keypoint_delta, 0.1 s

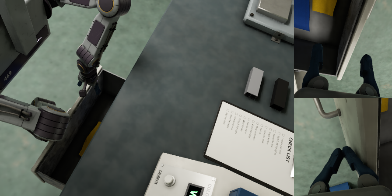R -241 1125 388, 14 99 -6, 91 -15 -39, 0. L -95 1028 583, 0 100 0, -92 0 40, 72. Base. Camera 1303, 13 87 47, 99 -15 0

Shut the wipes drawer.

R547503480529495487528490488 L501500500 B500500500
